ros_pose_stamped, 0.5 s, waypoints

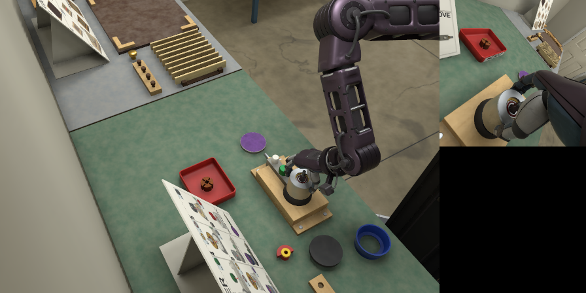R 448 -189 99, 0 0 -100, 23 -97 0, 57, tips 13 5 104, 20 74 105, 6 75 106, -9 35 48, -18 35 44. Base. Camera 871 156 861, -31 -55 -78, -87 49 0
pose: {position: {x: 0.4482, y: -0.1894, z: 0.0989}, orientation: {x: -0.993, y: -0.115, z: -0.003, w: 0.002}}
gripper: {position: 0.0567}
thumb: {thumb_x: 0.0133, thumb_y: 0.0049, thumb_z: 0.1044}
index: {index_x: 0.0195, index_y: 0.0739, index_z: 0.1053}
middle: {middle_x: 0.0059, middle_y: 0.0746, middle_z: 0.1055}
ring: {ring_x: -0.0086, ring_y: 0.0354, ring_z: 0.0481}
little: {little_x: -0.0183, little_y: 0.0346, little_z: 0.0439}
base: {forward: 0.0000, left: 0.0000, turn_left: 0.000}

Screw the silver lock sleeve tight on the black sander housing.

pose: {position: {x: 0.4479, y: -0.1894, z: 0.0999}, orientation: {x: -0.990, y: -0.142, z: 0.001, w: 0.000}}
gripper: {position: 0.0673}
thumb: {thumb_x: 0.0137, thumb_y: -0.0021, thumb_z: 0.1043}
index: {index_x: 0.0199, index_y: 0.0793, index_z: 0.1053}
middle: {middle_x: 0.0061, middle_y: 0.0802, middle_z: 0.1056}
ring: {ring_x: -0.0084, ring_y: 0.0354, ring_z: 0.0478}
little: {little_x: -0.0184, little_y: 0.0346, little_z: 0.0434}
base: {forward: 0.0001, left: -0.0001, turn_left: 0.000}
